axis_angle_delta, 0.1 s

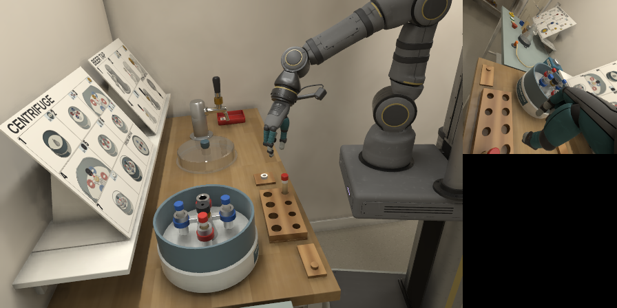R 370 171 177, 1 1 -100, 54 84 1, 20, tips 13 17 105, 13 62 106, 5 37 62. Base. Camera 339 905 563, 17 -87 -47, -99 -15 -9

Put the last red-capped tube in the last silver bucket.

position: -1.2 -2.1 -1.6; rotation: -0.81 0.58 -0.01 0.6; gripper: 2.0; thumb: 0.0 -0.1 0.0; index: 0.0 0.0 0.0; middle: 0.0 0.0 0.0
base: 0.0 0.0 0.0
